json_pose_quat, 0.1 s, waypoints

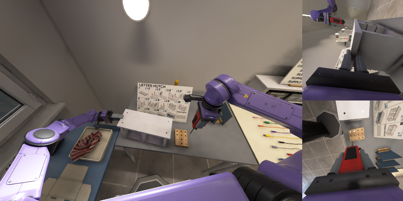R 336 -284 327, 1 0 -100, 95 -31 0, 46. L 531 119 164, -24 -97 0, 0 0 -100, 16. Base. Head -10 48. Camera 127 -14 756, 66 -12 -74, -17 -98 0
{"right": {"position": [0.336, -0.284, 0.327], "rotation": [0.000, -0.810, -0.587, -0.004], "gripper": 0.046}, "left": {"position": [0.531, 0.119, 0.164], "rotation": [0.086, -0.085, -0.701, 0.703], "gripper": 0.016}, "base": [0.000, 0.000, 0.000], "head": [-0.176, 0.839]}

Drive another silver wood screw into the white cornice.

{"right": {"position": [0.345, -0.270, 0.374], "rotation": [0.004, -0.809, -0.587, -0.005], "gripper": 0.036}, "left": {"position": [0.531, 0.118, 0.162], "rotation": [0.084, -0.086, -0.703, 0.701], "gripper": 0.000}, "head": [-0.167, 0.840]}
